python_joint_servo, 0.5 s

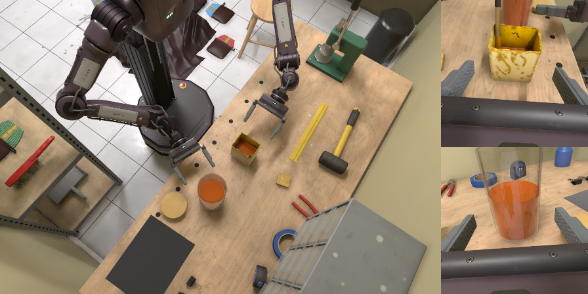R joints -10 60 -38 112 56 -31 43, 518 -390 90, 92 -34 -17, -35 -94 -1, 110. L joints 87 13 -129 61 18 38 -90, 600 -114 106, 0 -91 -42, -100 0 0, 110. Torso joints 789. Camera 729 -613 1157, -18 31 -93, 81 58 3
right.servo_j([-0.180, 1.046, -0.664, 1.957, 0.984, -0.541, 0.751])
right.gripper.move(0.110)
left.servo_j([1.518, 0.225, -2.253, 1.066, 0.310, 0.669, -1.566])
left.gripper.move(0.110)
torso.move(0.789)

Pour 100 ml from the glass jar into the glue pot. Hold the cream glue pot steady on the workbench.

right.servo_j([-0.061, 1.004, -0.625, 1.824, 0.802, -0.535, 0.832])
left.servo_j([1.428, 0.112, -2.236, 0.943, 0.291, 0.626, -1.575])
